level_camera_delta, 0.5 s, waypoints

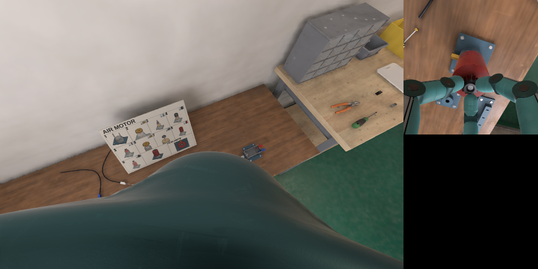R -339 828 32, 0 100 0, 22 0 -98, 17, tips 0 -19 150, 14 8 148, -13 8 148. Base. Camera 957, 0 90 44, 100 0 0

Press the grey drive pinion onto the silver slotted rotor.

R500503500500500500520t500494504i510506506m490505505 B500500500
